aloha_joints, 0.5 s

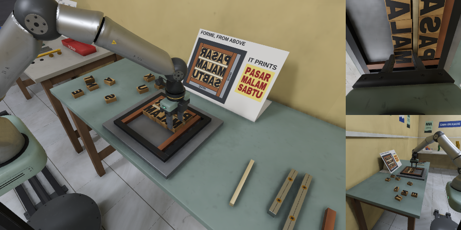R joints 37 45 3 81 -3 55 -124, 537 -352 58, 0 0 -100, 100 0 0, 49. Torso joints 484. Base. Camera 113 -730 587, 55 51 -66, 67 -74 -1
[0.651, 0.779, 0.054, 1.408, -0.044, 0.958, -2.157, 0.44, 0.484, 0.000, 0.000, 0.000]

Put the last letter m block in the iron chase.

[0.647, 0.788, 0.054, 1.418, -0.046, 0.938, -2.152, 0.58, 0.484, 0.000, 0.000, 0.000]
